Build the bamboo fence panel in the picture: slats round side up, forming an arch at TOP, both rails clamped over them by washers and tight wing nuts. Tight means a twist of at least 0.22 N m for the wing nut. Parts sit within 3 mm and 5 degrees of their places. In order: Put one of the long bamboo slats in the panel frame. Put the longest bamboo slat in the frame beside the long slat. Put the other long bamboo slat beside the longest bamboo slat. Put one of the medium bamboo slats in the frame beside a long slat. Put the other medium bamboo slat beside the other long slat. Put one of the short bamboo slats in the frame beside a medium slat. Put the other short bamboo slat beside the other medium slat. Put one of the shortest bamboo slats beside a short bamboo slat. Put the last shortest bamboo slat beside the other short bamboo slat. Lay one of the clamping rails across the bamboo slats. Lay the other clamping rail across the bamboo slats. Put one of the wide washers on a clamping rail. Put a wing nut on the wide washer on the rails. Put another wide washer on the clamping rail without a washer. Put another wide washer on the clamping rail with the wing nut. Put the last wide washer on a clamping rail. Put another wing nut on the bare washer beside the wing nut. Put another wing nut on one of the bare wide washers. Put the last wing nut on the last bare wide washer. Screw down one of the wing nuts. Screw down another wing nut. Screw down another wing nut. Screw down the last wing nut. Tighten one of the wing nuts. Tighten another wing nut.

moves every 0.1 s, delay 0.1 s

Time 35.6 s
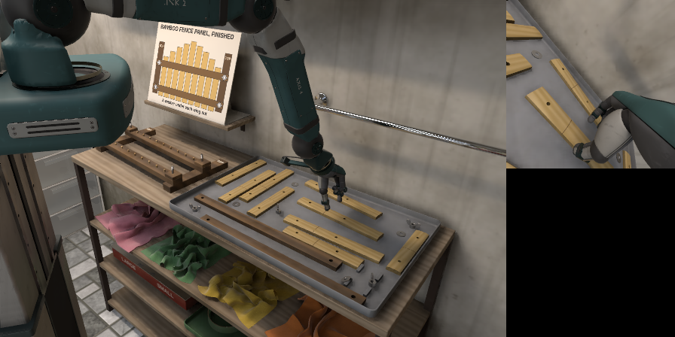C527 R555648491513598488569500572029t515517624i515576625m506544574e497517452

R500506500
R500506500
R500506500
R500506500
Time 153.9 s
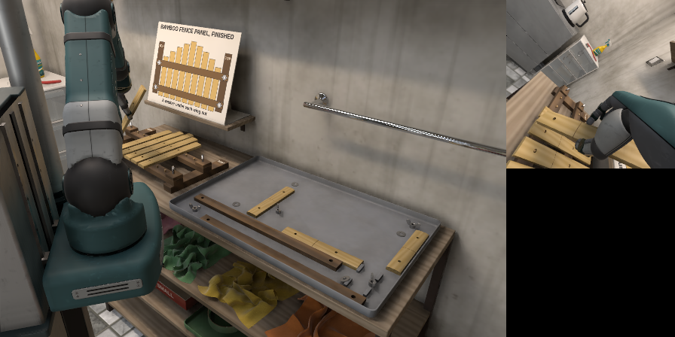C527 R390612572520594528444487582019t516524624i516569625m507546562e419522459

R446505528503479487500
R453508523503483489500
R465510517503487492500
R481517511502492495500
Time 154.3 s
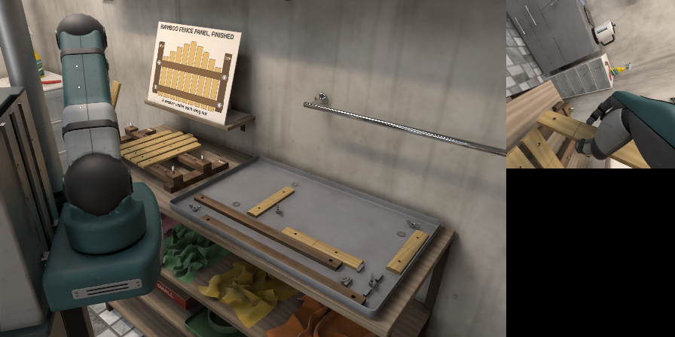C527 R370615583527589537423497564019t516524624i516569625m507546562e409535469

R494523507500497498500
R501522505499500499500t501515496i501485496
R503516505499500499500t501510498i501491498
R504509505t501508499i501493499
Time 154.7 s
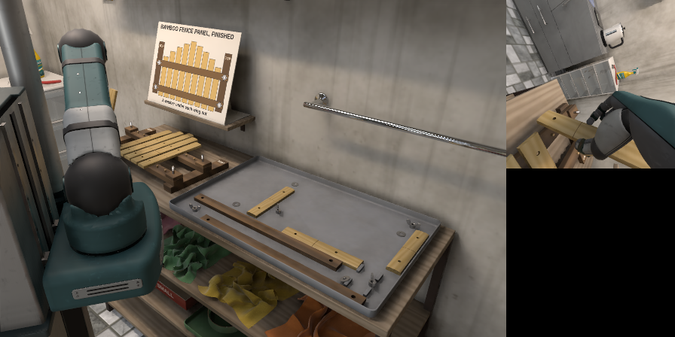C527 R368622586529588538420500560019t516524624i516569625m507546562e406543474

R504506506499500499500
R506503509499500498500
R509503512498500497500i500491498
R511504513
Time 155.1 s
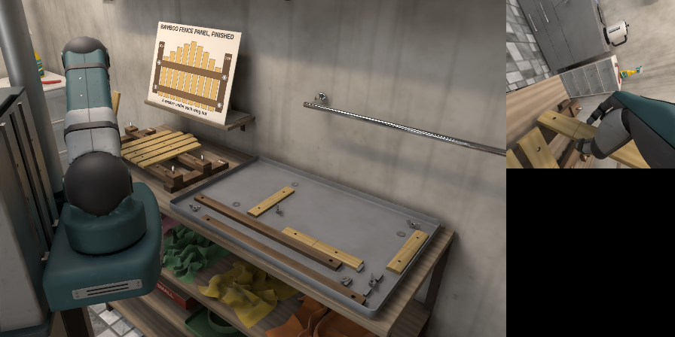C527 R369625589531588537420503560019t516524625i516570625m507546562e406547476

R511505513500500498500
R510506512501500498500
R510507512502500499500
R510509511502500499500t500509498
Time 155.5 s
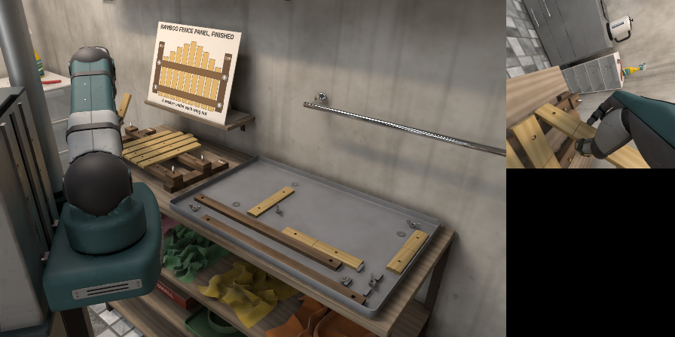C527 R374628595534587536420506560019t516523625i515570625m507546562e407554480

R510510511502500499500t500508498
R509511510502500499500
R508512509502499499500
R508513508502499499500t499508498
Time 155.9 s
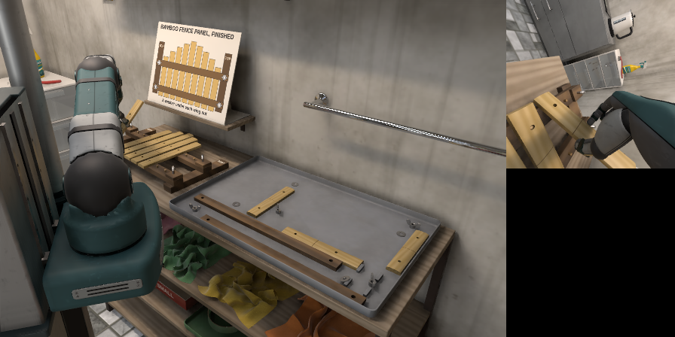C527 R378632600535586538420506560019t516523624i515570625m507546562e409559483

R507514508502500499500
R507514507
R506514505501500499500
R505513504
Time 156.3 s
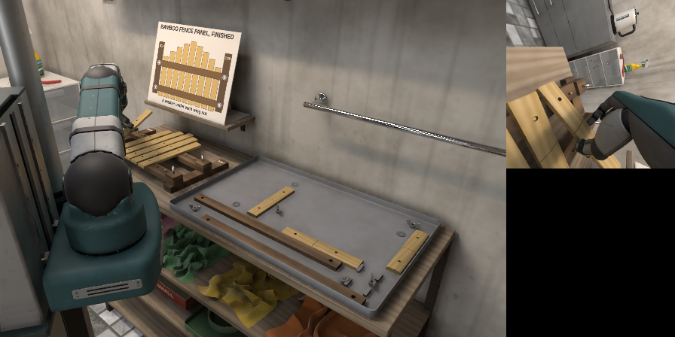C527 R381638603536584540420505560019t515523624i515570625m507546562e409565485

R504512503501500499500
R503511502
R502508502
R501504501
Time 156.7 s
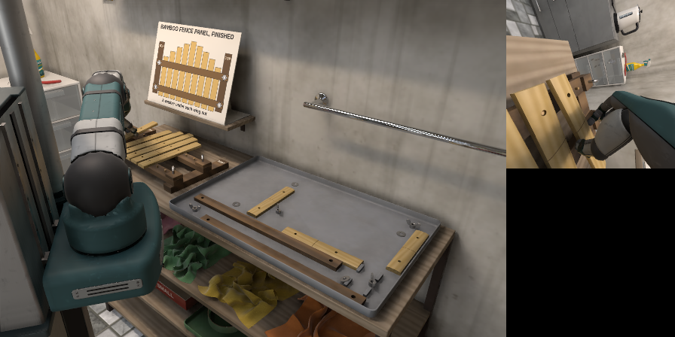C527 R382643604537584541420506560019t515523624i515570625m507546562e410570486

R501502500
hold
hold
hold
R501502502497502501500
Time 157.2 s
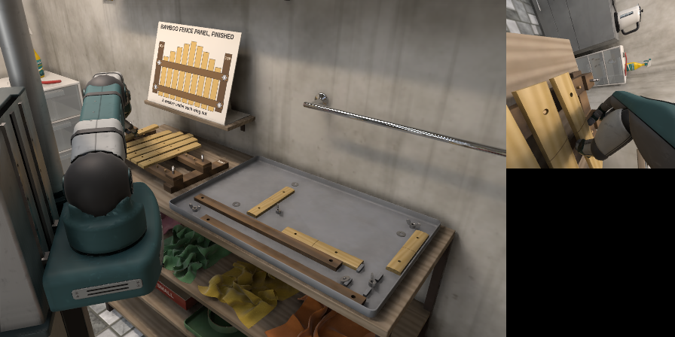C527 R382644604537584541420506560019t515523624i515570625m507546562e410571486

R502503503493504502500
R502504502
R502502500498501500500
hold
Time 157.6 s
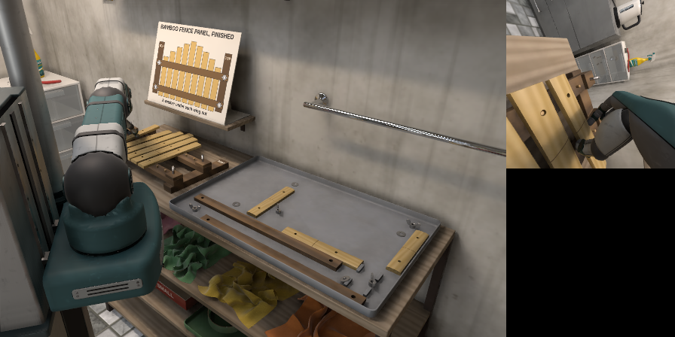C527 R383645605537586534423508563019t515523624i515570625m507546562e410579487

R501500499
R501501500
hold
R499502500
